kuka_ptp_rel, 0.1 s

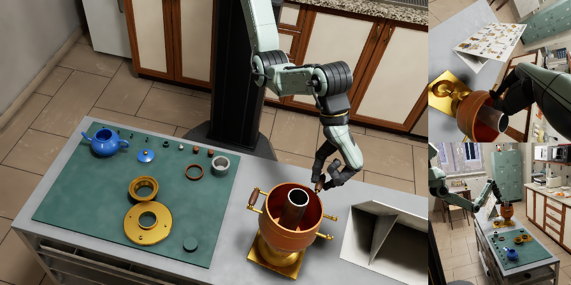R joints -36 46 85 3 -99 -55, 661 406 295, 39 -28 -88, 16 96 -23, 4, tips 19 40 149, 22 72 151, 8 54 76, -14 52 68. Torso joints 691. Base. Camera 1274 299 1093, -61 -18 -77, -33 94 4

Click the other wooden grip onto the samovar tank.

PTP_REL {A1 -0.65, A2 2.48, A3 -5.39, A4 -1.04, A5 1.75, A6 -0.65}
GRIP(0.0)
